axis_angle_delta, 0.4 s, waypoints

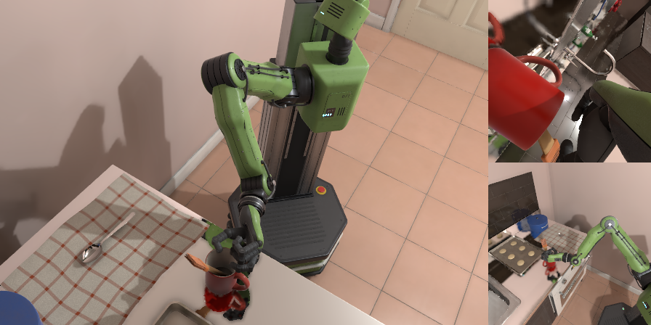R 610 -460 1042, 46 -89 6, 89 46 -1, 19, tips 17 23 107, 17 71 108, 6 43 74, -10 40 66. Camera 1118 -610 2000, -61 21 -76, 22 97 9

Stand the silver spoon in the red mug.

position: -1.7 5.8 2.0; rotation: 0.44 0.27 0.86 10.8; gripper: 1.9; thumb: 0.0 0.0 0.0; index: 0.0 0.1 0.1; middle: 0.0 0.1 -0.1; ring: 0.0 0.0 0.0
